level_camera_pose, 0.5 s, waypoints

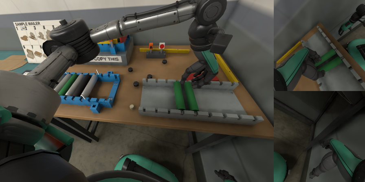R 326 646 -60, 0 100 0, 40 0 92, 96, tips 15 -12 123, 21 106 124, 4 106 125, -13 107 122, -28 104 102. L 178 280 256, -33 94 5, -93 -33 13, 34, tips 15 -22 125, 21 -71 126, 4 -72 126, -12 -72 122, -28 -73 109. Base. Head 24 42. Camera 1249, -5 77 63, 100 7 0
R582662235500600500540500592096t500500500i500500500m500500500r500500500l500500500 L545570314467594505407467513034t500500500i500500500m500500500r500500500l500500500 B500500500 E500500

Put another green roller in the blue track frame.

L553582313469595504406469512034 E499500
